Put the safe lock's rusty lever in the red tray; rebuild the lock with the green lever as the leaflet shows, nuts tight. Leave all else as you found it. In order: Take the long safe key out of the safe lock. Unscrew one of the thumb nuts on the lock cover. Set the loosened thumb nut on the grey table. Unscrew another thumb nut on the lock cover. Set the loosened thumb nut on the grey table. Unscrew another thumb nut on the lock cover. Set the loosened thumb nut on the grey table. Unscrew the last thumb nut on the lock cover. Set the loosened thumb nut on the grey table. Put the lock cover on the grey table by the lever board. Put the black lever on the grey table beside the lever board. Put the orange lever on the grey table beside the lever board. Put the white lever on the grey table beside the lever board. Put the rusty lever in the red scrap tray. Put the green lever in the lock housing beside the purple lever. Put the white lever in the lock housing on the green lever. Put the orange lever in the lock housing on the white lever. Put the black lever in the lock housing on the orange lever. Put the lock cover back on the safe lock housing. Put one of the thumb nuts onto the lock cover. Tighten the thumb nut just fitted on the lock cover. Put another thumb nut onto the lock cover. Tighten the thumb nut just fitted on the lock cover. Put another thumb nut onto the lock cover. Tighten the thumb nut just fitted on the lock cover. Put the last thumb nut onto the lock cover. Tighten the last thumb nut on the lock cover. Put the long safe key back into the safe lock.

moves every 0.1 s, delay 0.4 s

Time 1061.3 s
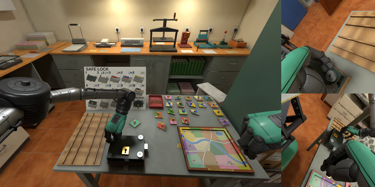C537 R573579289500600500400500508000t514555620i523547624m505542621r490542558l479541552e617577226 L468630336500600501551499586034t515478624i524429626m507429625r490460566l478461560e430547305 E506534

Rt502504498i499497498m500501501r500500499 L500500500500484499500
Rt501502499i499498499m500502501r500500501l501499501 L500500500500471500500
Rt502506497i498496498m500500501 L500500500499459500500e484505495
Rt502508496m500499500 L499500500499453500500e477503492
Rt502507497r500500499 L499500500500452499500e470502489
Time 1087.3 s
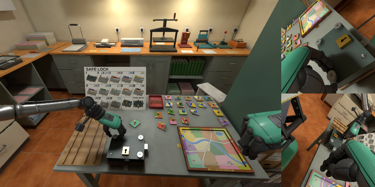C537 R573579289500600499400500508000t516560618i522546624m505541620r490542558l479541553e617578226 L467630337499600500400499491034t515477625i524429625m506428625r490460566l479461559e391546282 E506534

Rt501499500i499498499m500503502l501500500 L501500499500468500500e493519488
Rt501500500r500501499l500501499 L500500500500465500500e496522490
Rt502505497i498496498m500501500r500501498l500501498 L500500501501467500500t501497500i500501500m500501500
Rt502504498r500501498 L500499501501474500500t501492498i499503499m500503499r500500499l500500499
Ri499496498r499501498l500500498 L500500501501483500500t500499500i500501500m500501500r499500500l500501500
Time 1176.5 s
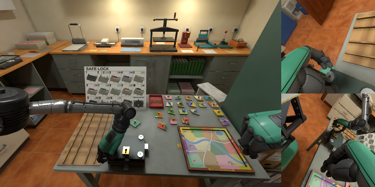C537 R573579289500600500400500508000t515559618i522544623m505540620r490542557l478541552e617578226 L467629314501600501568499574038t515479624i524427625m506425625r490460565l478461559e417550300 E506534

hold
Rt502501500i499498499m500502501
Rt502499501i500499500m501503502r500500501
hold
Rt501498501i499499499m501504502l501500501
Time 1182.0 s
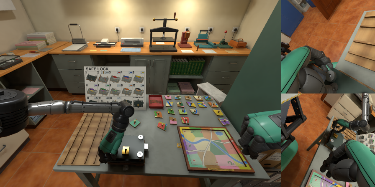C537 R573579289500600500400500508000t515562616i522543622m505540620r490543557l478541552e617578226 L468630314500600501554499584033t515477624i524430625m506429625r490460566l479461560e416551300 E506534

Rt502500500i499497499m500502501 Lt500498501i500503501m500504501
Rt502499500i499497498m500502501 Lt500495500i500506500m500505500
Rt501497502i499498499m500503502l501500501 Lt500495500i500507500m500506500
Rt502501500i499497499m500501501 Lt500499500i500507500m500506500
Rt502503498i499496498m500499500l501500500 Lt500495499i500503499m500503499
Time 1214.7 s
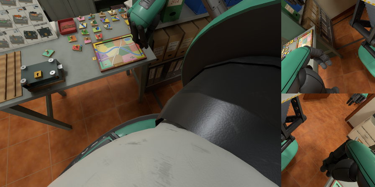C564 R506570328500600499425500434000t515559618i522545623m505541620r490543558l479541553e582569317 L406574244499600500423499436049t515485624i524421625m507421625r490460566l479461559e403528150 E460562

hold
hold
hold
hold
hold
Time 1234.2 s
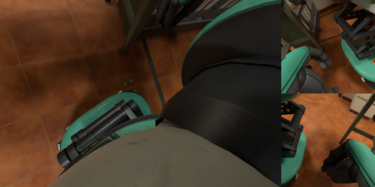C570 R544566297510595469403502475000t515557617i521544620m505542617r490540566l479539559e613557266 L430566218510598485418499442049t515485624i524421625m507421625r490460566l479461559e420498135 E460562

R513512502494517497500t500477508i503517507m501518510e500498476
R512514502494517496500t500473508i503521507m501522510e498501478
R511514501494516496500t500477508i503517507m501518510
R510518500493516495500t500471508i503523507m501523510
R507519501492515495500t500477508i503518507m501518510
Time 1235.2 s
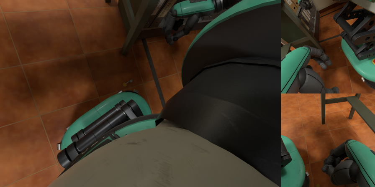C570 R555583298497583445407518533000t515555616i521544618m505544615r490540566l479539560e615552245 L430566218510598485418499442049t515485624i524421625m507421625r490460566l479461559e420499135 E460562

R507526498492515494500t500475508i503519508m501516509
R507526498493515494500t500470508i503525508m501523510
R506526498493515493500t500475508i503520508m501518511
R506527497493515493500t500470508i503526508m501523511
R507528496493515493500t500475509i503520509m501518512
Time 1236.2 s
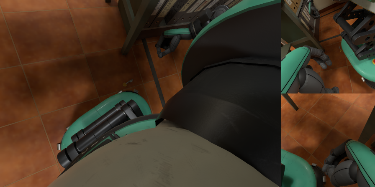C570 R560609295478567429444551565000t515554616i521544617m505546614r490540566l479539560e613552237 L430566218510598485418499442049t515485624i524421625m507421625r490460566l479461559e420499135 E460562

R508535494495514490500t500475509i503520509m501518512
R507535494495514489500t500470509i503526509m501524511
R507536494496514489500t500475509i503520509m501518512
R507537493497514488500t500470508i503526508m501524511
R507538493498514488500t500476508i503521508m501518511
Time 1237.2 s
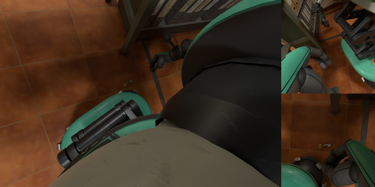C570 R567648290464564432505574567000t515554616i521544617m505546614r490540566l479539560e607560235 L430566218510598485418499442049t515485624i524421625m507421625r490460566l479461559e420499135 E460562

R495547490504514489500t500464508m501525510
R489546489504515490500t500458509i503532509m501531511e473521493
R483544489505516492500t500453509i503537509m501536511e478518498
R479538490505514494500t500448510i503546510m501543512e485513503
R477531491505512496500t499444510i505552510m501547513e489511506
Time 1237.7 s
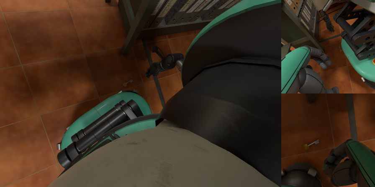C570 R568671286462572442537569563000t515554615i521544616m505546614r490540566l479539560e597571232 L430566218510598485418499442049t515485624i524421625m507421625r490460566l479461559e420499135 E460562

R475524494505510498500t498440511i505555511m501553513e488510505
R474519496505508499500t498436509i503555510m501550513e487510504
R473517497504507500500t499435508i504555508m501550512e488509506
R474517495504506501500t501434507i505557506m501550511e490509508
R480516495503505501500t500434507i504557506e492508509
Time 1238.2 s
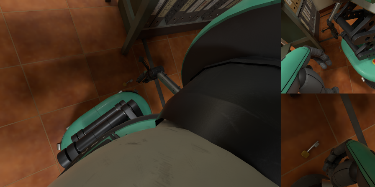C570 R558692281458580458559559555000t514555615i521545616m505549613r490540566l479539560e589578234 L430566218510598485418499442049t515485624i524421625m507421625r490460566l479461559e420498135 E460562

R486515496502504500500e493507509
R492516498t500434507e491508510
R497519499t500435507i504556506e489508510
R499520498t500436507e490508513
R500519498e492507516
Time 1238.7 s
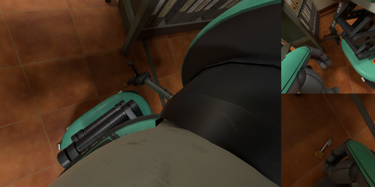C570 R546701280453582468564556552000t514557617i521546619m505549615r490540566l479539560e584582237 L430566218510598485418499442049t515485624i524421625m507421625r490460566l479461559e420498135 E460562

R502517498e492506514
R501515498e491506510
R500509499
hold
hold
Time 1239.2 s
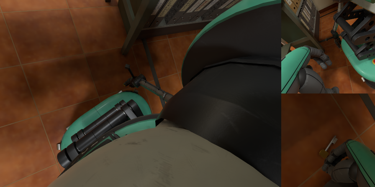C570 R544711279453583470565556552000t514557617i521547619m505550616r490540566l479539560e578586245 L430566218510598485418499442049t515485624i524421625m507421625r490460566l479461559e420498135 E460562

hold
hold
hold
hold
hold
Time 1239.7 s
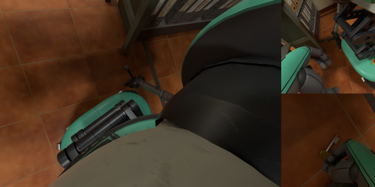C570 R544714278453583470565556552000t514557618i521546620m505550616r490540566l479539560e577587246 L430566218510598485418499442049t515485624i524421625m507421625r490460566l479461559e420498135 E460562

Ri504554507
hold
Ri504552507
Ri505558505
hold
hold
hold
hold
hold
Ri505558504
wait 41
Rt500436507i504546507m501548511
Rm501553510r500500501
Ri503553505r500498513l501498505
Rm500553510r498508537l500500526
Ri501558504m499548510r496545553l496525546
Ri504557504m499549511r496562539l492559537
Rt500436507i501558504l493558516
Rt500436507i503557504r501527500l497535497
Ri501558504r501512498l500513495
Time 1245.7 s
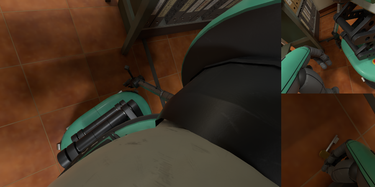C570 R544714278453583470565556552000t514557617i521546621m505550616r488550607l479541589e577587246 L430566218510598485418499442049t515485624i524421625m507421625r490460566l479461559e420498135 E460562

Rr501506499l500507496
Ri503558504
Rt500436507
hold
Ri501556503
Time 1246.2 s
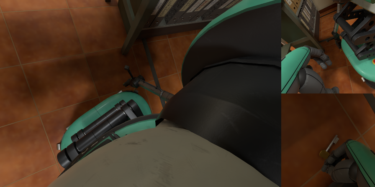C570 R544714278453583470565556552000t514557618i520545622m505549616r487606622l473599605e577587246 L430566218510598485418499442049t515485624i524421625m507421625r490460566l479461559e420498135 E460562

Ri503556503
Ri501558502
Ri503557503
Ri501559502
Ri503557503
Ri501558502
Ri501557503
Ri503558502
hold
Ri501557503
Ri501559503
Ri503558503
hold
Ri501558503
Ri501556503
Rt500437507i503554504
Ri501554503m499547511
Ri501556503m499530507r500489501l500499501
Ri498559502m500505494r500458494l502477507
Rt500435507i498560502m501495470r502437467l506447496
Rt500436508m502492461r503450447l507440467
Rt499431508i496514496m502494465r502478457l504463454
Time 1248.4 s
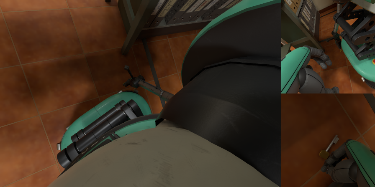C570 R544714278453583470565556552000t514557617i520545622m504550615r487606622l472603603e577587246 L430566218510598485418499442049t515485624i524421625m507421625r490460566l479461559e420498135 E460562

Rm502493465l502489466
Rt501478496m500500493l500502487
Rm500500495r500500498l501500497
Rm500500498r500500498l500500498
Rt501499500i502501500m499502512l500500498
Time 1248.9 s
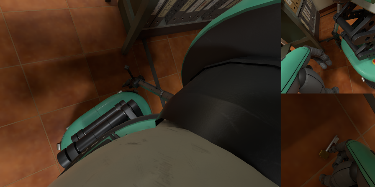C570 R544714278453583470565556552060t513500626i517605624m506544580r490539571l479538569e577587246 L430566218510598485418499442049t515485624i524421625m507421625r490460566l479461559e420498135 E460562

Ri505501500m498514535r500500498l500500498
Ri507501500m499545546
Ri506500500m501554534r500501499l500500499
Rr500501499
Rm502524501
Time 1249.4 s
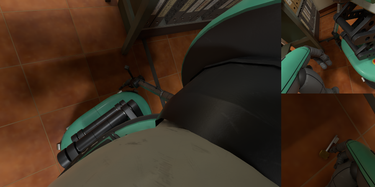C570 R544714278453583470565556552072t515488623i517606624m506544583r490539568l479539561e577587246 L430566218510598485418499442049t515485624i524421625m507421625r490460566l479461559e420498135 E460562

hold
Rm500506500
hold
hold
hold
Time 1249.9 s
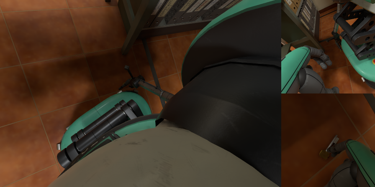C570 R544714278453583470565556552096t515488623i524601626m506603625r490540566l478539560e577587246 L430566218510598485418499442049t515485624i524421625m507421625r490460566l479461559e420498135 E460562

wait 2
R500504501499502499500
R500508503499503499500
R499510505498504499500
R500510505498503498500
R500509503498503498500
R500507502
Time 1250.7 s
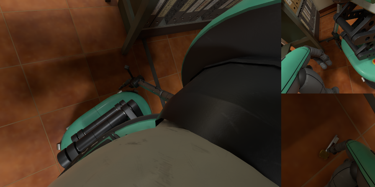C570 R544716279453583470567556550096t515488623i524601626m506606625r490540566l478539560e575588247 L430566218510598485418499442049t515485624i524421625m507421625r490460566l479461559e420498135 E460562

R500506501499501499500
R500506501
R500506500
R499505500
hold
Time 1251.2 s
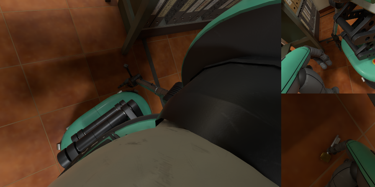C570 R544721280453583470570556545096t515488623i524601626m506606625r490540566l478539560e569590252 L430566218510598485418499442049t515485624i524421625m507421625r490460566l479461559e420498135 E460562

hold
hold
R502501499
R502502499
R501503499
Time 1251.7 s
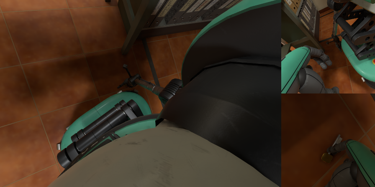C570 R544723280454583470570556545096t515488623i524601626m506606625r490540566l478539560e566591255 L430566218510598485418499442049t515485624i524421625m507421625r490460566l479461559e420498135 E460562

R500503499
R500503500
R500503500
R500504500
R500503499
R499502500i500505498
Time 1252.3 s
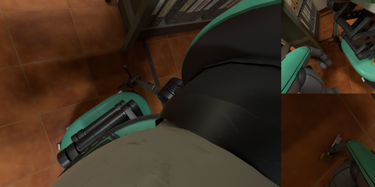C570 R544724280454583470570555545096t515488623i524601626m506606625r490540566l478539560e564592256 L430566218510598485418499442049t515485624i524421625m507421625r490460566l479461559e420498135 E460562

R499503499i500506498
R499503499i500507498m501502500
R499503499i500507497
R498503498m501504500
R498503498i499506498m502506500
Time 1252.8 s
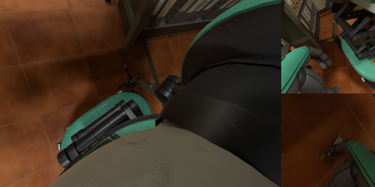C570 R545726280454584470570555545096t515488623i524601626m506605625r490540566l478539560e562592259 L430566218510598485418500442049t515485624i524421625m507421625r490460566l479461559e420498135 E460562

Ri499507498
R497503497498500503500m502509499
Ri500509497m503510499
Ri500510496m503511499
R497502497i500511496m504512499
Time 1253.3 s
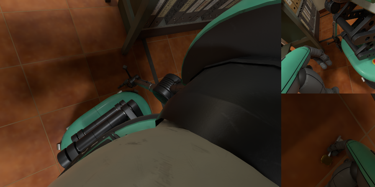C570 R545726281455585471571553546096t515488623i524603625m505601626r490540566l478539560e560592260 L430566218510598485418500442049t515485624i524421625m507421625r490460566l479461559e420499136 E460562

R497501497i500512495m504514498
R497499497i500513495m504515498
R498497497m504515498
R499495499i499510496m504514498
R500493500i498504498m504513497
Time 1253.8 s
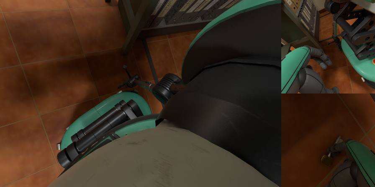C570 R545726281456585471572553545096t515488623i524602626m505601626r490540566l478539560e560592259 L430566218510598485418500442049t515485624i524421625m507421625r490460566l479461559e420499136 E460562

R501493501i498500500
R502493501i498497501m502504499
R502492502i499495502m500499500
R503492502i500494503m498493502
R503493502i501495502m497491502
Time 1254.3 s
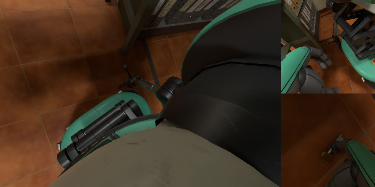C570 R544724280454583470570555545096t515488623i524615620m508615624r490540566l478539560e565591255 L430566218510598485418499442049t515485624i524421625m507421625r490460566l479461559e420498135 E460562

R502496501i501496502m498492502
hold
hold
hold
hold
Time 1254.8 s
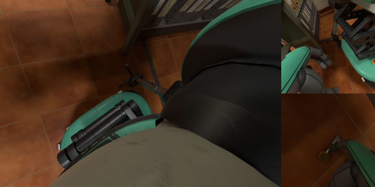C570 R546720281453583470570556545096t515488623i523607624m507610625r490540566l478539560e570590253 L430566218510598485418499442049t515485624i524421625m507421625r490460566l479461559e420498135 E460562

Rt500497499i500504498m499501499r500500501
Rt499489495i499513493m499508495r499502514l501499505
Rt500482489i498520487m498517489r497525541l499508530
Rt501481486i498520486m498518487r495565544l494542544
Rt501486489i498514488m498513490r499580523l489579522
Rt498493493i499506493m499509492l490574494
Rm500505496l497541481
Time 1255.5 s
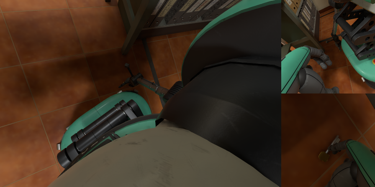C570 R546720281453583469570556545096t515481620i523612622m506611623r489540576l479538564e570590253 L430566218510598485418499442049t515485624i524421625m507421625r490460566l479461559e420498135 E460562

Rr500513493l501514487
Rt501500499l501506494
Rr500506496
hold
hold
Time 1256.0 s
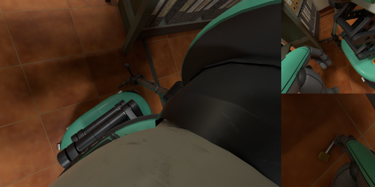C570 R546720281453583469570556545096t514464607i521629607m504630608r488623609l468621588e570590253 L430566218510598485418499442049t515485624i524421625m507421625r490460566l479461559e420498135 E460562

hold
R498500499499499500500
R495500498497499501500
R493499497496498501500
R492499497495498501500
R492499498495498501500
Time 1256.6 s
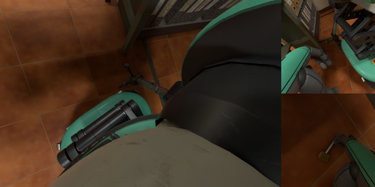C570 R546720281453583469570556545096t515464606i521629607m504630608r488631604l469624585e570590253 L430566218510598485418499442049t515485624i524421625m507421625r490460566l479461559e420498135 E460562

R493500498496498501500
R494499498496497501500
R493499498496497501500
R494500499496498501500
R496502498497499501500
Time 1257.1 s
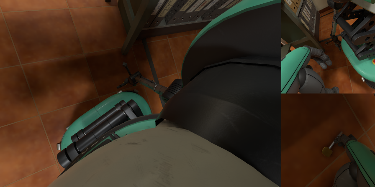C570 R542720279453579462567560542096t515464606i521629607m504630608r488631604l469624585e568591255 L430566218510598485418499442049t515485624i524421625m507421625r490460566l479461559e420498135 E460562

R498503499
R499504499
R499503499
hold
hold
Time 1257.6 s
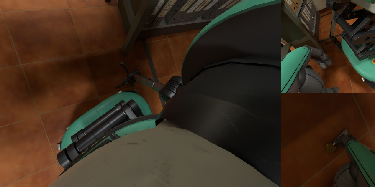C570 R539720278453576455565564541096t515464606i521629607m504630608r488631604l469624585e566591258 L430566218510598485418499442049t515485624i524421625m507421625r490460566l479461559e420498135 E460562

hold
R501501500
R502502500
R501503500
R501503500
R500504500
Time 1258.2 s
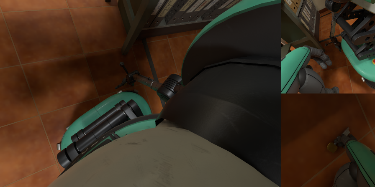C570 R539721278453576455565564541096t515464606i521629607m504630608r488631604l469624585e564592259 L430566218510598485418499442049t515485624i524421625m507421625r490460566l479461559e420498135 E460562

R500505500i500501500
R500504500
R500503500
R500503499
Rm502502499
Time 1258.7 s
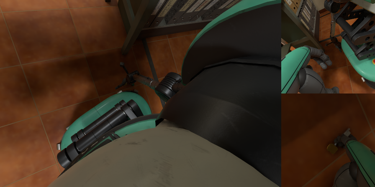C570 R539723278453576455565564541096t515464606i521629607m504630608r488631604l469624585e561592262 L430566218510598485418499442049t515485624i524421625m507421625r490460566l479461559e420498135 E460562

Ri501504497
Ri502506497m503504498
R500493499i502506496
R502484500i502507496
R508475505m502502499e538491485
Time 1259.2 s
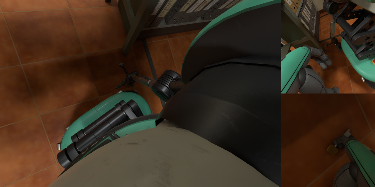C570 R540724279455578457567561542096t515464606i520626609m502628609r488631604l469624585e560592263 L430566218510598485418500442049t515485624i524421625m507421625r490460566l479461559e420499135 E460562

R514472508498500502500i500499500m500499500
R521475512i499498501m499499500
R526482515i499498502m499499501
R527491517
R525499515
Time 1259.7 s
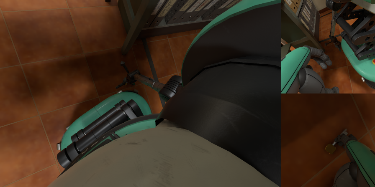C570 R542717280454577456566563541096t515464606i522632605m505632607r488631604l469624585e573589256 L430566218510598485418499442049t515485624i524421625m507421625r490460566l479461559e420498135 E460562

R517503512
R510504507
R505503503
hold
hold
